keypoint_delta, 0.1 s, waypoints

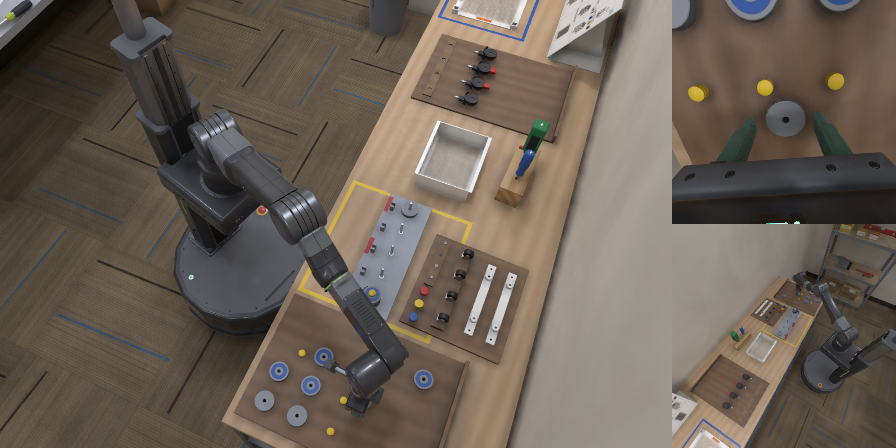R 68 1368 301, 0 100 0, 40 0 92, 67. Base. Camera 2189, 0 86 50, 100 0 0

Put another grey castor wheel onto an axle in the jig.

R502519502500499500501500500 B500500500
